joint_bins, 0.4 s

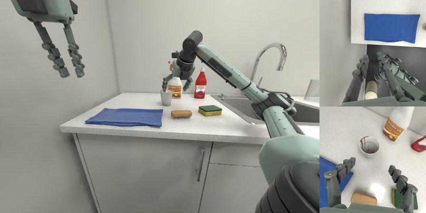R joints 94 79 -54 112 -110 105 50, 522 -474 115, 57 -31 -76, -48 -88 0, 100. L joints 132 6 -90 61 -61 101 -149, 543 -67 216, 21 -12 -97, -49 -87 0, 28. Torso joints 229. Camera 140 -59 221, 73 -60 -34, -63 -77 0

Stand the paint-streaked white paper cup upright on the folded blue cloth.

107 121 119 105 113 86 110 220 128 128 128 128 128 128 128 61 128
